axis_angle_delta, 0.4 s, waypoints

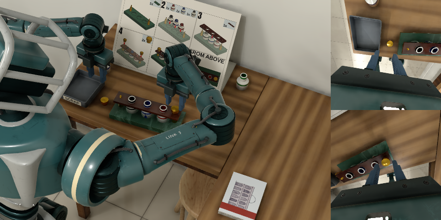R 508 -158 110, 0 0 -100, 0 -100 0, 37. L 457 107 132, 0 0 -100, 0 -100 0, 37. Base. Camera -505 -719 1412, 56 33 -76, 53 -85 2

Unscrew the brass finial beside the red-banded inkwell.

right position: 0.2 0.0 -2.4; gripper: 3.4
left position: 0.0 0.0 0.0
base: 0.0 0.0 0.0
